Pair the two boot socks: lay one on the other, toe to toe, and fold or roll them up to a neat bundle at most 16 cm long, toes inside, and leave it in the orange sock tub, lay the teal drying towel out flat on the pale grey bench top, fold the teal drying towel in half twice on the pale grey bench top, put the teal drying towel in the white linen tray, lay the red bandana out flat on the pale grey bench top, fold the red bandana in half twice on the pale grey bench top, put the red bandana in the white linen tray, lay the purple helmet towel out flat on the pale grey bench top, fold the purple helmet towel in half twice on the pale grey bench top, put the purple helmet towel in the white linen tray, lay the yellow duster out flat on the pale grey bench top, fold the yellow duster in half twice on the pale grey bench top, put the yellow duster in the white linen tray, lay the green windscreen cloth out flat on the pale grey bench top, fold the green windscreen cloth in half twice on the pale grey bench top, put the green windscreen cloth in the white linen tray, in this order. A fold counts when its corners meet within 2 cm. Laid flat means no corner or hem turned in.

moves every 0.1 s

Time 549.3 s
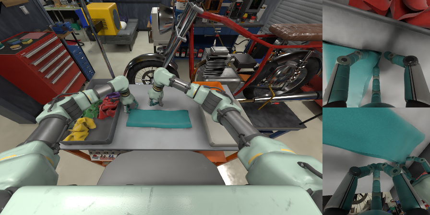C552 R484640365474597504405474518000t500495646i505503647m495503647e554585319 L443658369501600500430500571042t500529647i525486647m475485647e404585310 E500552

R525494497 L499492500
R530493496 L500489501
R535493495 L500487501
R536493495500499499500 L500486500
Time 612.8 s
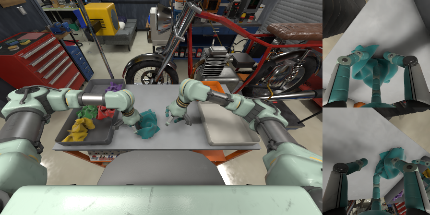C552 R511632329472596499404472504047t500468647i527516646m473516646e593587308 L460646326502600501402502519040t500528646i524486647m476486647e391570308 E500552

R496507497503494497500 L499524494
hold
R500500498501499499500
hold
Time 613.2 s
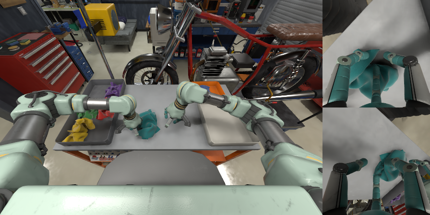C552 R510634329474596500404474500047t500468647i527516646m473516646e591589308 L459651325500600500401500514040t500528646i524486647m476486647e393575308 E500552

hold
L501499499500499500500
hold
hold
hold
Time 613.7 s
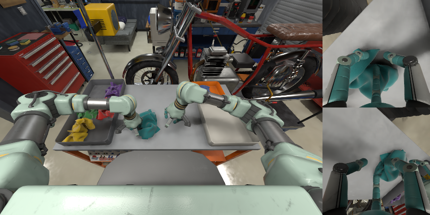C552 R510634329474597500403474500047t500468647i527516646m473516646e591589308 L459651325500600500401500513040t500528646i524486647m476486647e393575308 E500552

L500502499t500499500i498501500m503502499
L501506499t500493497i490506496m511506495
L501511499t500498500i497502499m504502499
L502515499t500492498i490506496m511506496
